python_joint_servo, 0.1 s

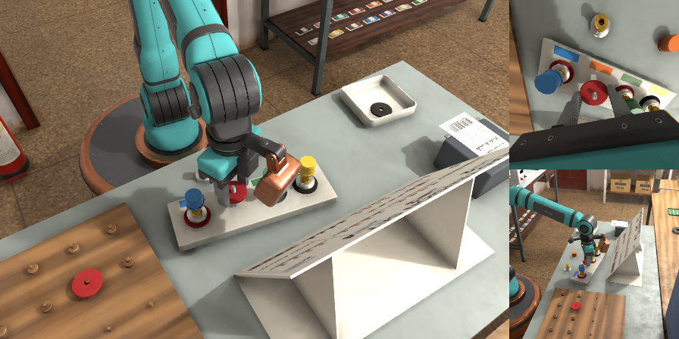R joints 33 3 102 0 76 -32, 579 -338 73, 0 0 -100, 2 100 0, 47. Camera 866 -693 664, -36 54 -76, 83 55 -1
arm.servo_j([0.579, 0.049, 1.774, 0.004, 1.319, -0.559])
arm.gripper.move(0.047)

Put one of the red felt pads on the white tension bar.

arm.servo_j([0.581, 0.061, 1.821, 0.004, 1.258, -0.562])
arm.gripper.move(0.037)
